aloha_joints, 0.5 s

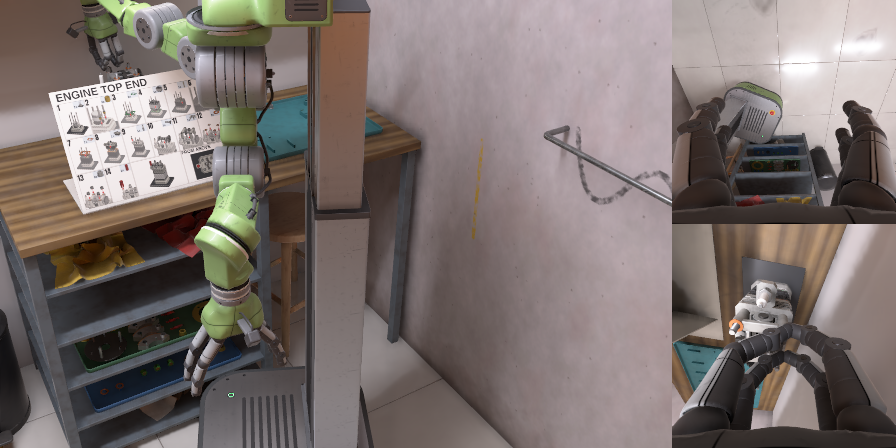R joints 48 37 49 23 44 -139 53, 438 -646 1028, -11 -10 -99, 64 -77 1, 0, tips 20 4 141, 18 8 146, -18 4 146, -18 -5 146. L joints 87 -62 93 76 129 136 -117, 96 469 924, 0 0 -100, 93 37 0, 126, tips 18 74 147, 18 -74 147, -18 -74 147, -18 74 147. Torso joints 738. Base. Camera 53 1374 1782, -11 -83 -54, -99 11 2
[1.522, -1.085, 1.632, 1.321, 2.249, 2.382, -2.037, 1.00, 0.018, 0.074, 0.147, 0.018, -0.074, 0.147, -0.018, -0.074, 0.147, -0.018, 0.074, 0.147, 0.836, 0.643, 0.859, 0.396, 0.774, -2.427, 0.925, 0.00, 0.020, 0.004, 0.141, 0.018, 0.008, 0.146, -0.018, 0.004, 0.146, -0.018, -0.005, 0.146, 0.738, 0.000, 0.000, 0.000]

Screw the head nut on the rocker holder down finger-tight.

[1.525, -1.088, 1.633, 1.323, 2.250, 2.382, -2.040, 1.00, 0.018, 0.074, 0.147, 0.018, -0.074, 0.147, -0.018, -0.074, 0.147, -0.018, 0.074, 0.147, 0.841, 0.639, 0.857, 0.400, 0.769, -2.429, 0.917, 0.15, 0.019, -0.018, 0.147, 0.018, 0.017, 0.146, -0.018, 0.018, 0.146, -0.018, -0.018, 0.147, 0.738, 0.000, 0.000, 0.000]
